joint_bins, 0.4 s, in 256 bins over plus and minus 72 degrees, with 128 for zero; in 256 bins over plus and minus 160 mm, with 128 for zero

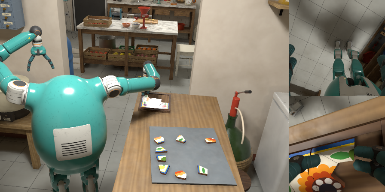R joints 31 77 -16 69 81 -98 31, 393 -591 37, -8 8 -99, 77 -62 -12, 46, tips 0 -32 130, 12 31 131, -12 31 131. L joints 100 52 -50 96 -75 115 -18, 421 128 314, 0 0 -100, 0 -100 0, 126, tips 0 75 145, 12 -74 147, -12 -74 147. Torso joints 486. Base. Camera -1354 58 993, 83 -31 -46, -32 -94 4

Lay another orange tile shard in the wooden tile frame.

93 142 150 146 150 141 130 93 128 128 128 128 128 128 128 128 128 127 128 128 128 128 128 127 255 128 128 128 128 128 128 128 128 128 129 128 128 128
